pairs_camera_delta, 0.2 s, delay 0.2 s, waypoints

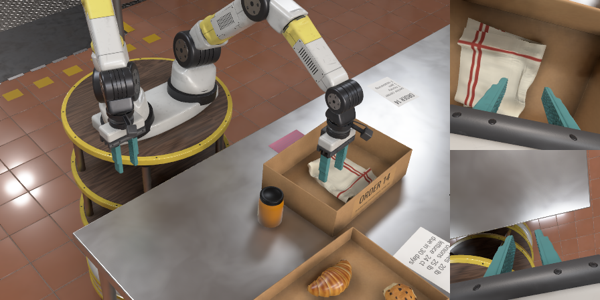R -265 37 1690, -1 76 65, -76 42 -50, 36. L 302 60 1788, -2 76 65, -71 45 -54, 62. Camera 1281, 1 -76 -65

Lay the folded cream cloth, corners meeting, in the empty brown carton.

R: position x=+0 y=+0 z=+0 rotation rx=-0.5 ry=-0.3 rz=+0.1 | L: position x=+0 y=+19 z=+17 rotation rx=+0.0 ry=-0.2 rz=-0.1 grip=-18
